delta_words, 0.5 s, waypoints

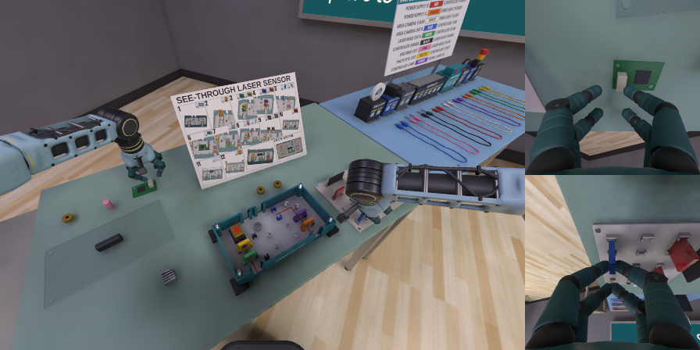R 304 488 327, 47 84 27, -50 0 87, 2, tips 19 -9 131, 19 9 131, -19 4 131, -19 -6 130. L -378 503 481, -10 98 18, -87 0 -49, 28, tips 18 22 131, 19 -22 131, -19 -21 131, -19 22 131. Base. Head 0 47. Camera 549, 0 73 68, 100 0 0

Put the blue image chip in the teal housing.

R left 11 up 28 away 1 ccw 5 close 2t500514494i500480489m500481488r500519489 L right 0 close 1t500499501i500500500m500500500r500500500 B500500500 E500500
